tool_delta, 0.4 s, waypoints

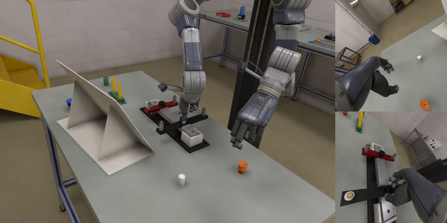R 90 553 919, 0 100 0, 3 0 100, 24, tips 16 26 124, 24 65 125, 6 65 126, -10 41 66, -21 39 60. L 233 440 626, 0 100 0, 68 0 74, 44, tips 15 -17 124, 23 -76 126, 6 -76 125, -10 -40 66, -21 -39 59. Base. Camera 635, 2 50 87, 100 -5 0

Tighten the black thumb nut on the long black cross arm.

R500500500500500565483t501517495i499493498m500491496r500500497l500500497 L500500500500500500501t500499500i500500500m500499500r500500500l500500499 B499500500
